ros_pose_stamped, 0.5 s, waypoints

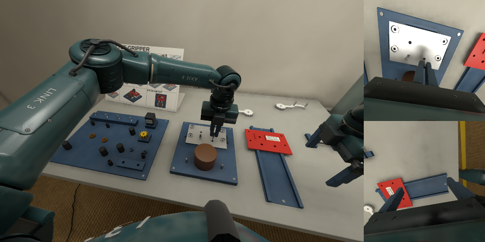R 400 -309 937, 0 0 -100, -100 0 0, 110. L 489 -24 895, 0 0 -100, 1 -100 0, 6. Base. Head 12 42. Camera 111 18 1278, 73 15 -67, 21 -98 0
right_pose: {position: {x: 0.4004, y: -0.3092, z: 0.9373}, orientation: {x: 0.707, y: -0.708, z: 0.001, w: 0.001}}
right_gripper: {position: 0.1100}
left_pose: {position: {x: 0.4894, y: -0.0243, z: 0.8948}, orientation: {x: 1.000, y: 0.006, z: -0.001, w: 0.001}}
left_gripper: {position: 0.0064}
base: {forward: 0.0000, left: 0.0000, turn_left: 0.000}
head: {pan: 0.209, tilt: 0.733}

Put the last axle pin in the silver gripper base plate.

right_pose: {position: {x: 0.4003, y: -0.3093, z: 0.9372}, orientation: {x: 0.706, y: -0.708, z: 0.000, w: 0.001}}
left_pose: {position: {x: 0.4895, y: -0.0234, z: 0.8929}, orientation: {x: 1.000, y: 0.007, z: 0.000, w: 0.001}}
left_gripper: {position: 0.0004}
base: {forward: -0.0002, left: 0.0002, turn_left: 0.000}
